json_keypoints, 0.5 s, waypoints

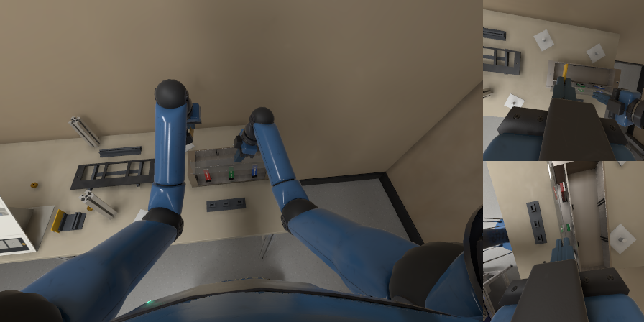R 588 -46 192, 0 35 -94, 100 1 1, 2. L 637 110 350, 43 -2 -90, -4 -100 0, 3. Base. Camera 101 -7 908, 55 -6 -83, -10 -99 0
{"right": {"points": [587.8, -87.4, 304.2, 576.7, -45.7, 191.7, 599.1, -45.5, 191.8]}, "left": {"points": [585.8, 112.8, 459.0, 636.3, 98.7, 350.5, 637.3, 121.7, 350.4]}, "base": [0.0, 0.0, 0.000]}

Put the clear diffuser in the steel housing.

{"right": {"points": [587.9, -88.2, 268.0, 577.5, -46.4, 155.6, 597.8, -46.2, 155.6]}, "left": {"points": [585.4, 112.7, 459.3, 636.0, 100.0, 350.8, 636.9, 120.2, 350.7]}, "base": [0.1, 0.2, 0.000]}
